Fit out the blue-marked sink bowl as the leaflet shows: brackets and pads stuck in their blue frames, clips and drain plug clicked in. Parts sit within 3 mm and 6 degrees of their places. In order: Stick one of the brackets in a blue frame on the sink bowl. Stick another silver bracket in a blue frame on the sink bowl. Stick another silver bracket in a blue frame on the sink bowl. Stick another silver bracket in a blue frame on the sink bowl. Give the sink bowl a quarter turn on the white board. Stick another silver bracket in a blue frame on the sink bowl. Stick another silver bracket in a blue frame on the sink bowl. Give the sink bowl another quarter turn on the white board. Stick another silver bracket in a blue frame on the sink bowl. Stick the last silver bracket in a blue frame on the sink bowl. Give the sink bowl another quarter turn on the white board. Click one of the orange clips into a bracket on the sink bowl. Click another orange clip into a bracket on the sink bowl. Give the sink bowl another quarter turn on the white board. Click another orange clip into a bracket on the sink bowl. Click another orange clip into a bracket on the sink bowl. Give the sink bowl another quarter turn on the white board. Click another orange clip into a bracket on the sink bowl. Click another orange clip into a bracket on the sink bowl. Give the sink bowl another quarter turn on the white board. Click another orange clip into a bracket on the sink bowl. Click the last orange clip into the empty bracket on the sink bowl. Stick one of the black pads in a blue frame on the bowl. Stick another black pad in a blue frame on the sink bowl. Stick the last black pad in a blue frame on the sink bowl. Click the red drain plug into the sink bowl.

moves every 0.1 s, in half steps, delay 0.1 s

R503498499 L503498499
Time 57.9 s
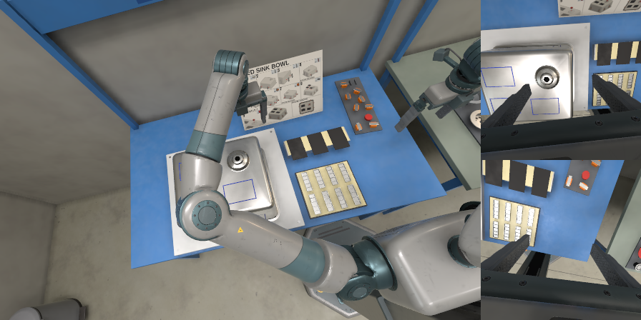C566 R621674351500600500596500530128e704623359 L480667352500600500596500530128e464617270

R501496498 L503494499
R501486498e499488502 L503484499e502488505
R501470498e499474502 L501470496e501472504
R503454497e499458502 L501452496e501456504
R503440497e497448501 L501440496e502446505
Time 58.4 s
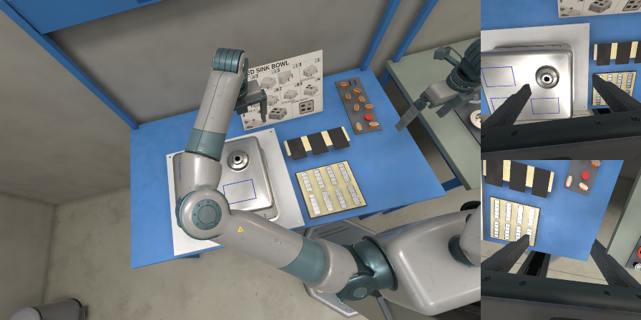C566 R621670351500600500596500530128e704619359 L480663352500600500596500530128e464613270

R503434497e497444501 L503432497e504442506
R503434499e497444501 L503432499e505440508
R501438498e497446501 L503438499e504442508
R501442498e497446503 L503442499e502444505
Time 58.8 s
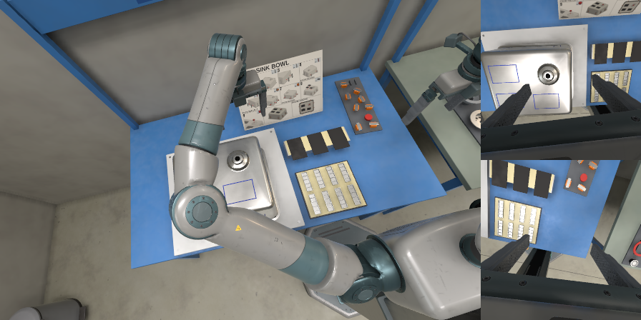C566 R621661351500600500596500530128e704610359 L480653352500600500595500530128e465604270

R501444498e497446503 L501444498e501446504
R503444497e499446504 L501444496e501446504
R503442497e499446502 L501442496e501446504
R503442497e499448502 L503442497e502446505
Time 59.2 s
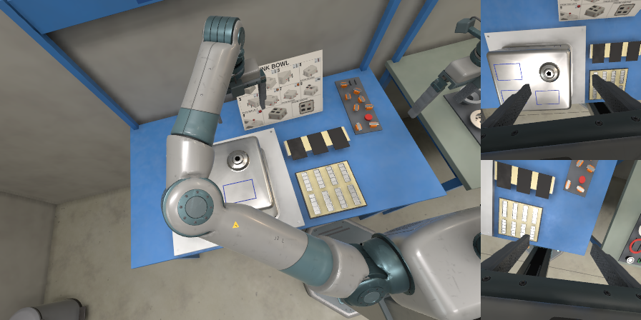C566 R621652351500600500596500530128e704601359 L480644352500600500595500530128e465594270

R503446499e499450502 L503444499e502448507
R501448498e499450504 L503446499e502448507
R501448498e499450504 L503448499e500448506
R501454498e499450504 L501452496e498450506
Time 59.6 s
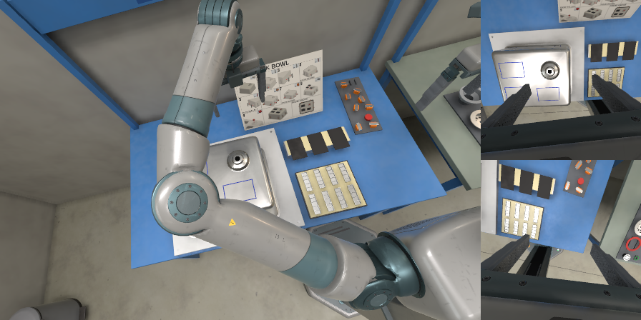C566 R621643351500600500596500530128e704592359 L480636352500600500595500530128e465586270

R501464496e501460504 L501464496e496460505
hold
hold
R503496499
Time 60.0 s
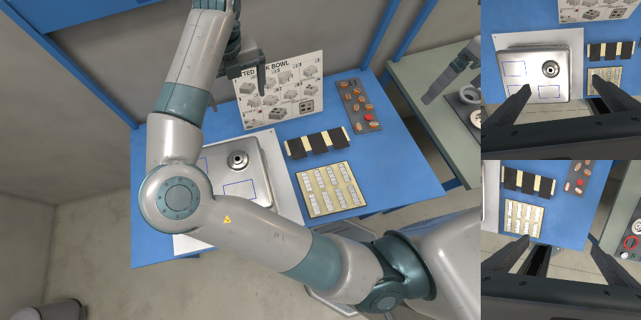C566 R621638350500600500596500530128e704587359 L480631352500600500596500530128e464581270

hold
hold
hold
B500501501
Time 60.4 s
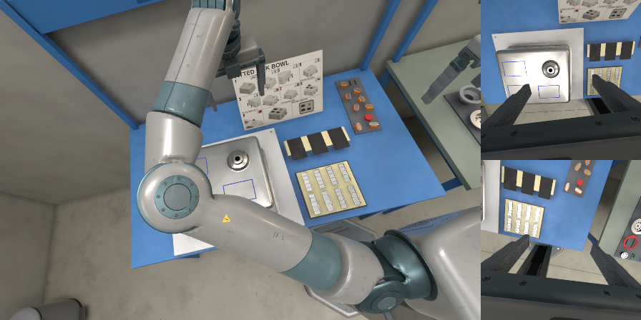C566 R621637351500600500596500530128e704586359 L480630352500600500595500530128e464581270

B499506505
B497516512
B495527519
B493536527
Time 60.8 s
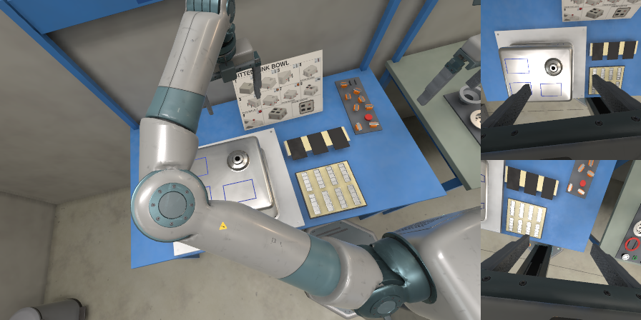C566 R614638349499600499595501533128e694586359 L473630346499600500595501533128e458581262

B490545534
B488553540
B487559544
B487562547
